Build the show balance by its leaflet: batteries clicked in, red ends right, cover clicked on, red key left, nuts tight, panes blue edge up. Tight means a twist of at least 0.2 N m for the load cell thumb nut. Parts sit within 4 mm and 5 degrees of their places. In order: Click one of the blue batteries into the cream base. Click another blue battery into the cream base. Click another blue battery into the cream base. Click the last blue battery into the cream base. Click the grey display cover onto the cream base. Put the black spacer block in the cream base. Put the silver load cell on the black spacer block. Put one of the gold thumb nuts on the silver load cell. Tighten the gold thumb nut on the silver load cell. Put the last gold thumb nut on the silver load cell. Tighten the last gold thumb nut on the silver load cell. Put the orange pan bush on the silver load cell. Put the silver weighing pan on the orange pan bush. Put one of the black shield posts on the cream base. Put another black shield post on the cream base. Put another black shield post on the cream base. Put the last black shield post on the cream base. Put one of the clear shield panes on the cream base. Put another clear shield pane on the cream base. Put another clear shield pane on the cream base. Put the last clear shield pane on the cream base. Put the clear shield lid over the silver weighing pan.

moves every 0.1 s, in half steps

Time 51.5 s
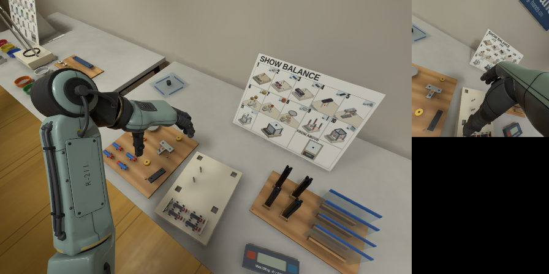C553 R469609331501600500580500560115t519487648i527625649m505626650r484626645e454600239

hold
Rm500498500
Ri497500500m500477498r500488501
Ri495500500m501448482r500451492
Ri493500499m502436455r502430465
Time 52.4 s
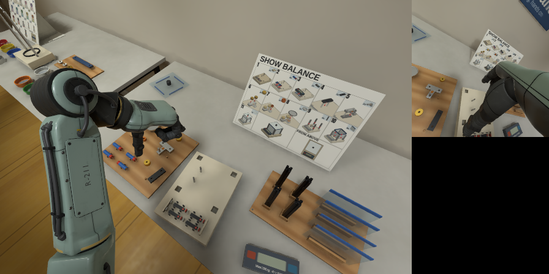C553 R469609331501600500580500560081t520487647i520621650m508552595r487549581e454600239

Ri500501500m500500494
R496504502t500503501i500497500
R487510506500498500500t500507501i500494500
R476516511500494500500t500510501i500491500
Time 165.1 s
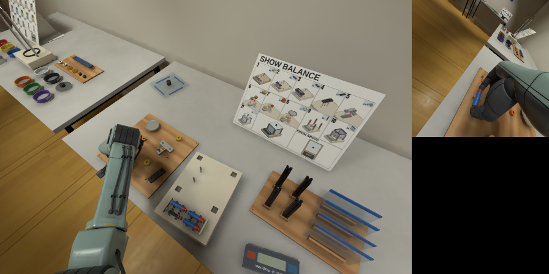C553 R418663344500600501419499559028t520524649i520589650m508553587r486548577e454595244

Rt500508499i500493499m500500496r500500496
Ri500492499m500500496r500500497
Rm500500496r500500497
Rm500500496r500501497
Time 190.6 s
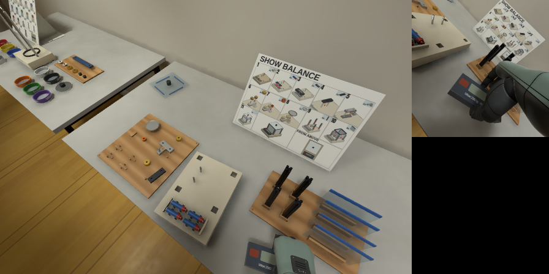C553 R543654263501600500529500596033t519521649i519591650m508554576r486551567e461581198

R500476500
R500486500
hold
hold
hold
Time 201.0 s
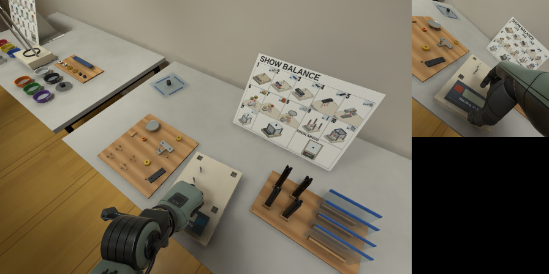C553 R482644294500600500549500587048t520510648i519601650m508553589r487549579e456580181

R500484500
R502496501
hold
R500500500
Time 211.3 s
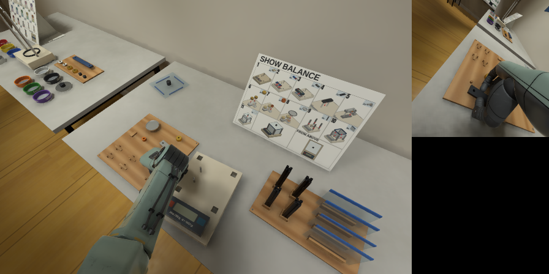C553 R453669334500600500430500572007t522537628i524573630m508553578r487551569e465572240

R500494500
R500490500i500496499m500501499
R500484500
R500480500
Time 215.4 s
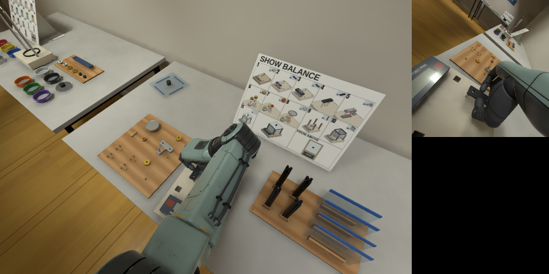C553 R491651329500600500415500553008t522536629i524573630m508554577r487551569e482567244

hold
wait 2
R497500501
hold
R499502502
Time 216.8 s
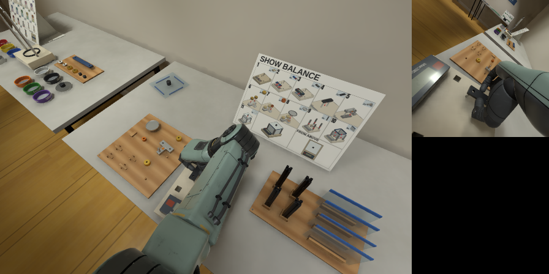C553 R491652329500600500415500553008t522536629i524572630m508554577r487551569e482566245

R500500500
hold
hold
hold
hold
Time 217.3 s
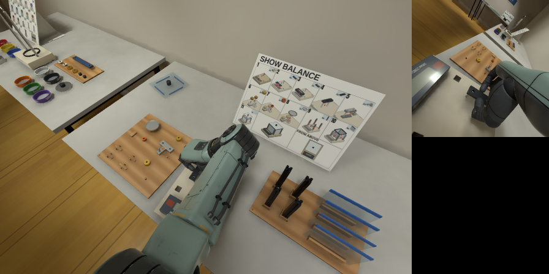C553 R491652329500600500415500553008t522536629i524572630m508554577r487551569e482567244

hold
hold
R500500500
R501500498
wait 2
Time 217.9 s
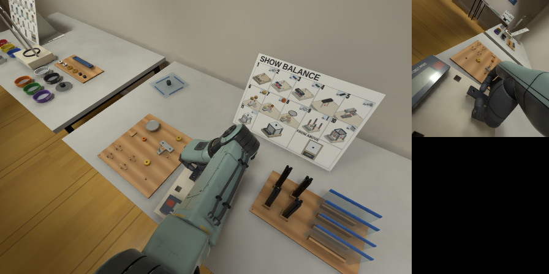C553 R491652329500600500415500553008t522536629i524572630m508554577r487551569e482567244

R500502500
hold
R500502500
R501502498
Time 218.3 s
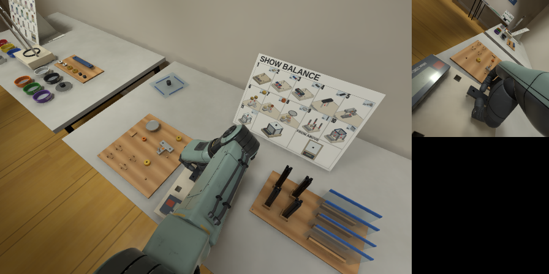C553 R491652329500600500415500553008t522536629i524572630m508554577r487551569e482566244

R501502498i500497498
R500504500
R500504500
R500502500
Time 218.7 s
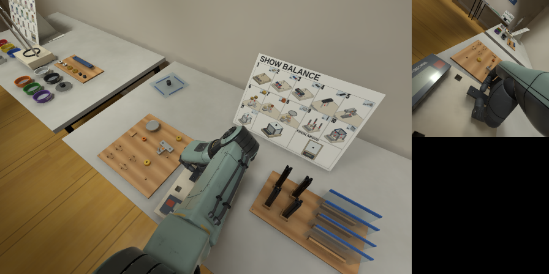C553 R491653329500600500415500553008t522536629i524573630m508554577r487551569e482566245

R500502500
hold
R500502500
hold
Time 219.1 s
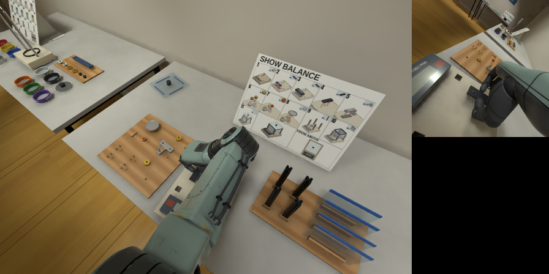C553 R491654329500600500415500553008t522536629i524573630m508554577r487551569e483566245

R500502500
R500502500
R500502500
R500502500
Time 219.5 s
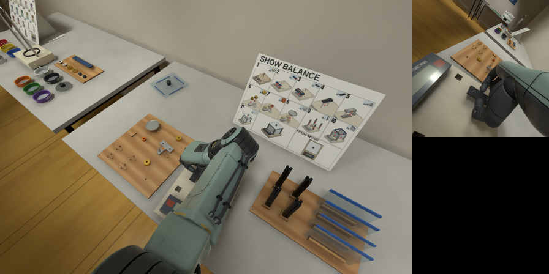C553 R491654329500600500415500553008t522536629i524573630m508554577r487551569e483566245

hold
hold
hold
R501502498
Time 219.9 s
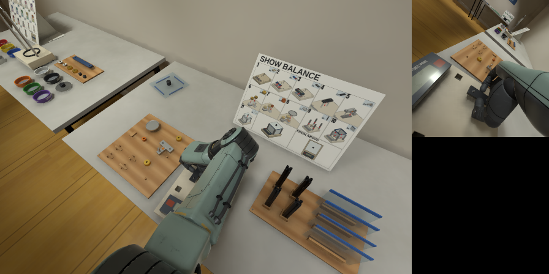C553 R491654329500600500415500553008t522536629i524573630m508554577r487551569e483566245

R501504498
R500506500
R500508500
R500508500
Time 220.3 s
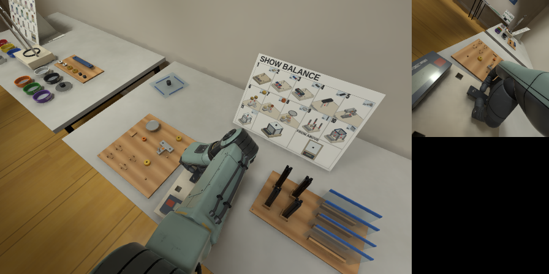C553 R491656329500600500415500553008t522536629i524573630m508554577r487551569e483566246

R500508500t501504498i501497499
R500508500
R500508500
R500508500
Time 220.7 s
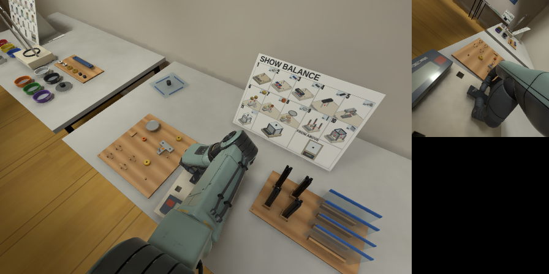C553 R491658329500600500415500553008t523537628i524573630m508554577r487551569e484565247

R500506500
R500506500
R500504500
R500504500
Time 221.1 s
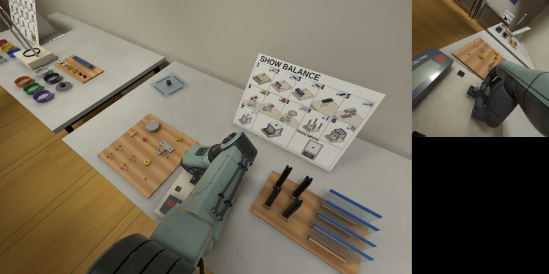C553 R491659329500600500415500553008t523537628i524573630m508554577r487551569e484564248

R500504500
R500504500
R500504500
R500506500
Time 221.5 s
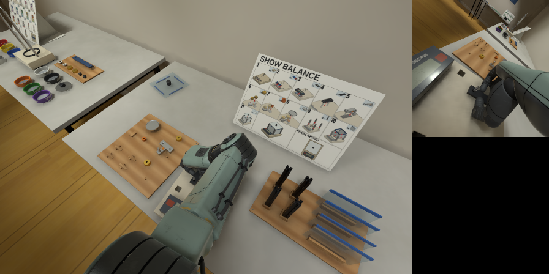C553 R491660329500600500415500553008t523537628i524573630m508554577r487551569e484564248

R500506500
R500500500
hold
hold
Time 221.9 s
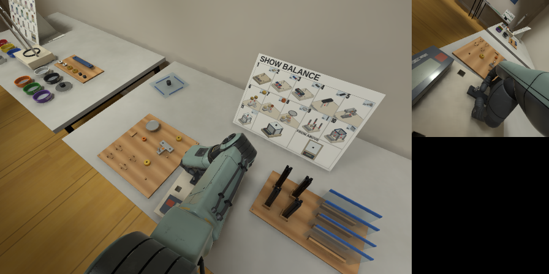C553 R491660329501600501415500553008t523537628i524573630m508554577r487551569e484564248

hold
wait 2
Rt500502499i500498499
Rt500501500i500499500
Rt500499500i500501500
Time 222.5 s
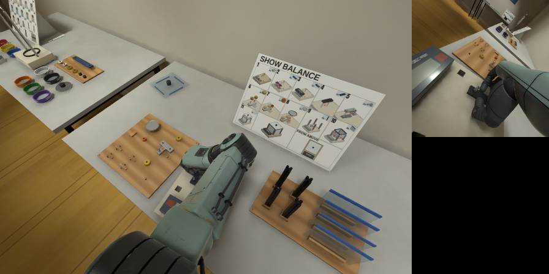C553 R491660329500600501415500553008t523537628i524573630m508554577r487551569e484564248

hold
Rt500499500i500501500
Rt500498500i500501500
Rt500496500i500504500
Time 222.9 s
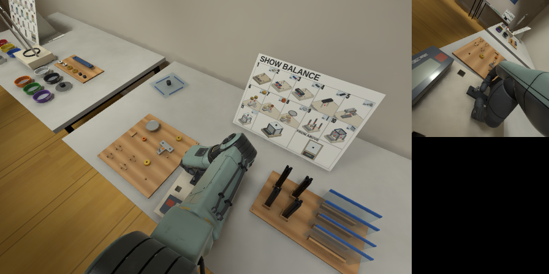C553 R491660329500600501415500553010t523535629i524574631m508554577r487551569e484564248

Rt500495500i499507500m500500503r500499504
Rt500497500m500498509r500499506
Rm500499508r500499507
R501502498m500497511r500499506
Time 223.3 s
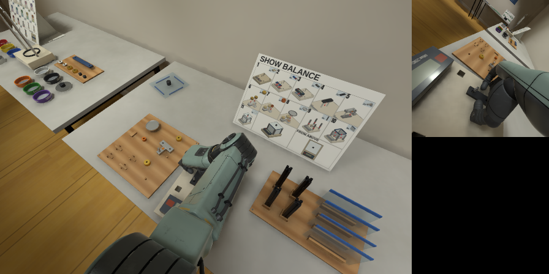C553 R491659329500600501415500553017t523531629i523581631m508552580r487549574e484564248

Rm499498511
R502504501m499500511
R502504501499500502500m499502510r500500501
R502500501m499503510r500500501
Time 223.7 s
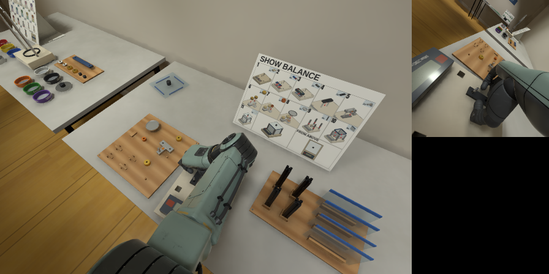C553 R491658328501600502415499553016t523531629i523581631m508550587r487549579e484565247

R501496503m499504510
R501490503m499505508
R501478503m500504506
R500466500m500501501
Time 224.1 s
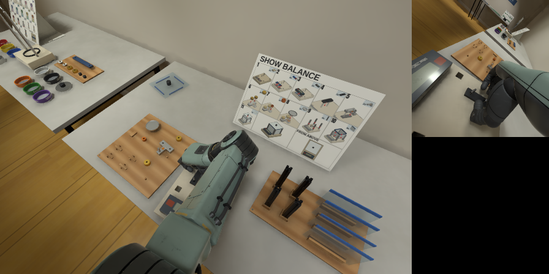C553 R491656329500600501415499553018t523531629i523582631m507554597r487549580e483566245

R501458498m501499497
R499458497m500499495
R498462499m500499496
R500468500m500499497
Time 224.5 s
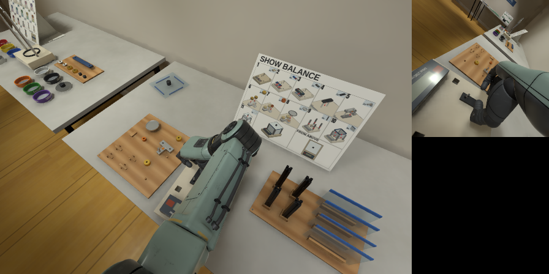C553 R491646329500600501415500553018t523531629i523581631m507554594r487549580e481568242

R500484500m500499497
R500496500
R500500500m500500498
hold
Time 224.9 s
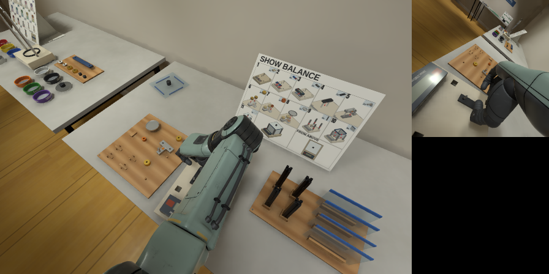C553 R491644329500600501415500553018t523531629i523581631m508553590r487549580e481568241

hold
hold
Re498508499
R500498500e499516497
Re498520496
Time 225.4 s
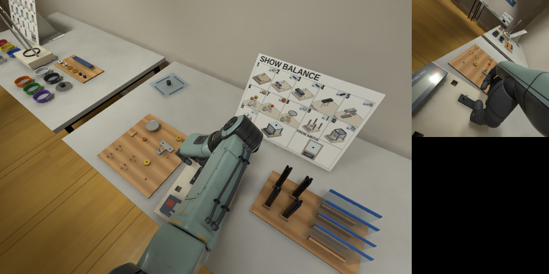C553 R491644329500600501415499553018t523531629i523581631m508553590r487549580e481570241

Re498522496
Re498526496
Re499530497
Re499532497
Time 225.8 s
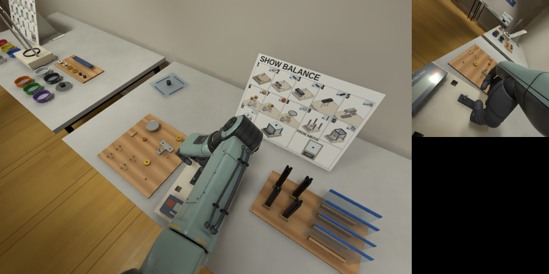C553 R491644329500600501415500553018t523531629i523581631m508553590r487549580e480576240

Re499534497
Re498538499
Re500540500
Re500540500
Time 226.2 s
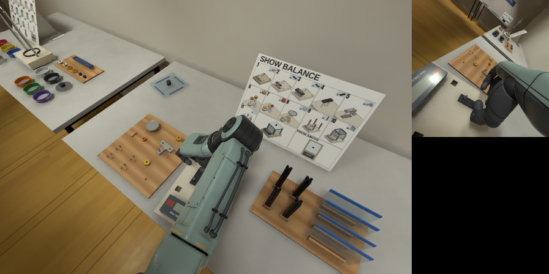C553 R491644329500600501415500553018t523531629i523581631m508553590r487549580e480584240

Re502540501
Re501540503
Re502538504
Re502536504
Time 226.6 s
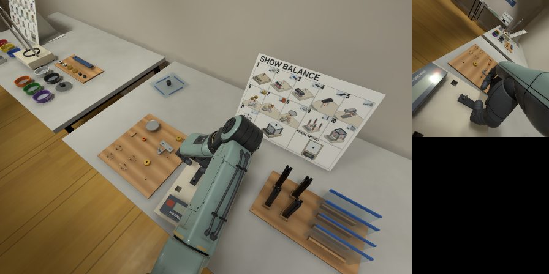C553 R491644329500600501415500553018t523531629i523581631m508553590r487549580e480593240

Re501536506
Re503536507
Re503536507
Re503536507
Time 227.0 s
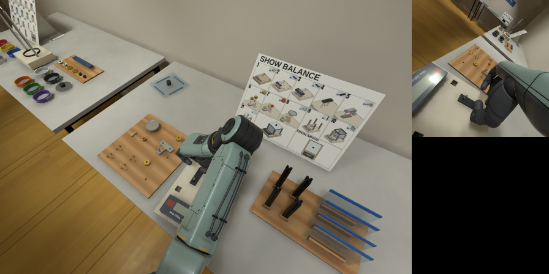C553 R491644329500600501415500553018t523531629i523581631m508553590r487549580e481601241

Re505536508
Re504536509
Re505536510
Re504532509
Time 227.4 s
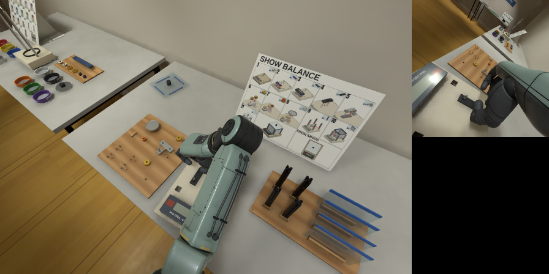C553 R491644329500600501415500553018t523531629i523581631m508553590r487549580e481610242

Re505524508
Re503518507
R500502500e502514504
Re502512504
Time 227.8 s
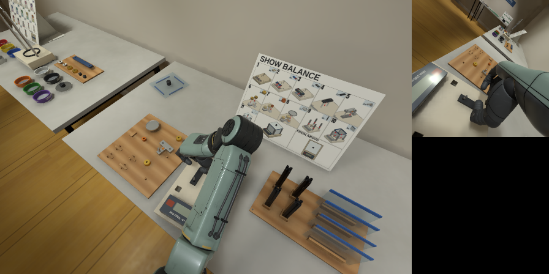C553 R491644329500600501415499553018t523531629i523581631m508553590r487549580e482614244

R500502500
hold
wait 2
Rt500500501i499501501
Rt500496507i498508510
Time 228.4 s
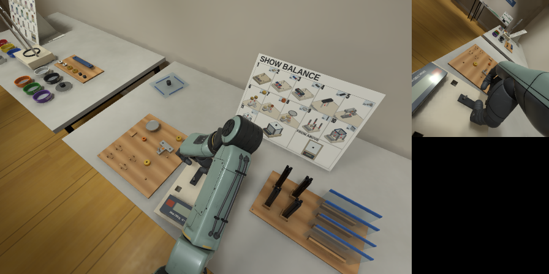C553 R491644329500600501415499553018t523531629i523582631m508553590r487549580e482615244

Rt500481518i496523518
Rt500470519i497536516
Rt501464510i499532506
Rt498476502i501515500
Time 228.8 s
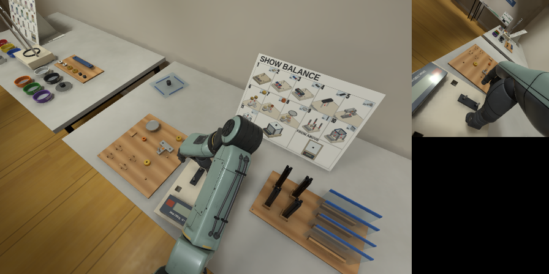C553 R491644329500600501415500553067t523501649i519620650m508553590r487549580e482615244

Rt497488499i501506499
Rt497495499
Ri500503499
Rt499500500i499497501
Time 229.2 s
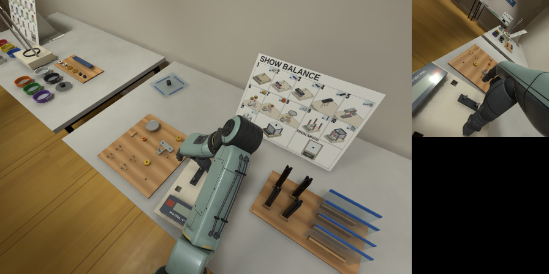C553 R491644329500600501415500553082t520488648i520625648m508553590r487549580e482615244

R497500501500502500500t500504501i500490502
R495500504500508500500t500508501i500487501
R490500508500514500500t500510501i500488500
R485500512500520500500t500511500i500490500
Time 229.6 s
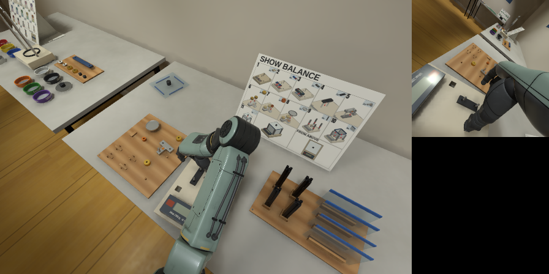C553 R490644330500600501419500558067t520495649i520611650m508553590r487549580e481616243

R480500516500524500500t500511500i500495500
R478500519500530500500t500510500i500495500
R478500519500532500500t500509500i500495500
R478500519501532498500t500503500i500495500
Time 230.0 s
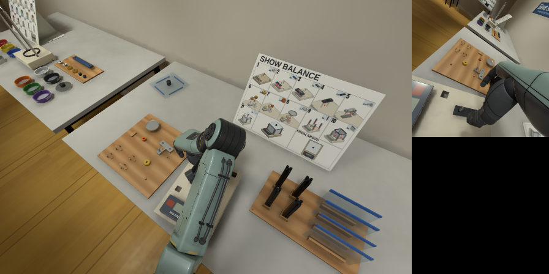C553 R486644333500600500431500572053t520507649i520604650m508553590r487549580e477618241

R477500521503534499500t500503500
R475500520502534501500t500501500i500498500
R475500520500532500500t500499500i499500500
R477500521501532498500t500501500
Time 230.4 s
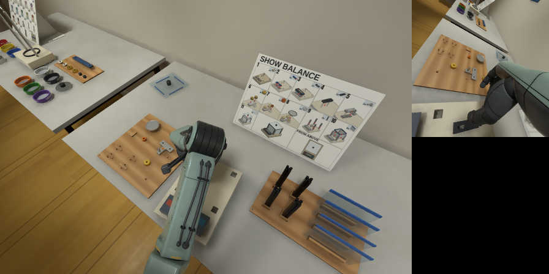C553 R480644338500600500454500589047t520510649i520600650m508553590r487549580e472620238

R477500521501532498500t500503500i500497500m500500499
R475500520500532500500t499500500i501500500
R475500520502532501500t499501500i500501500
R478500519503532499500i500502500
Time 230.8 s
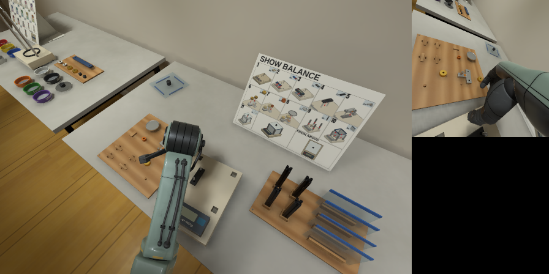C553 R475644343500600500478500598046t519511649i520600650m508553589r487549580e468621237

R478500519501532498500
R475500520500532500500m500500501
R475500520500534500500
R477500521501534498500
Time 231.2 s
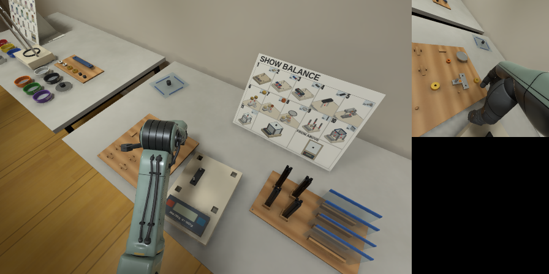C553 R469644347500600500504500600046t519512649i519601650m508553590r487549580e463621238

R477500521501532498500
R477498521500532500500
R476500518500532500500
R476500518501532498500
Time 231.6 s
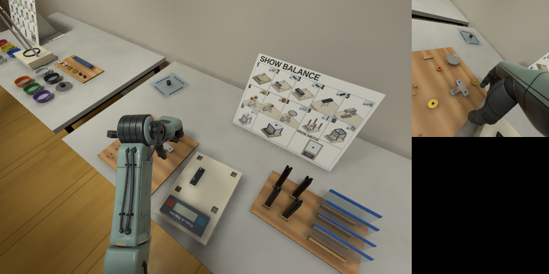C553 R464644351500600500529500596046t519512649i519601650m508553590r487549580e459619242

R475500520501532498500
R476498523500532500500
R477506521500532500500
R478514524500532500500
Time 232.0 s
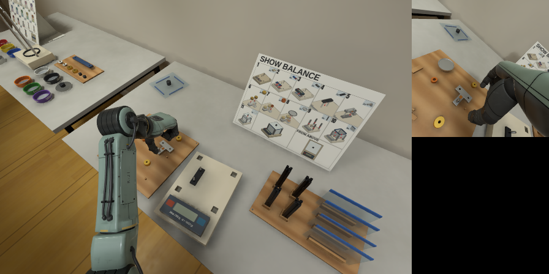C553 R459645356500600500552500586046t519512649i519601650m508553590r487549580e454616247

R480524520498526499500
R484528518500520500500
R489528514500516500500
R491522511501512498500
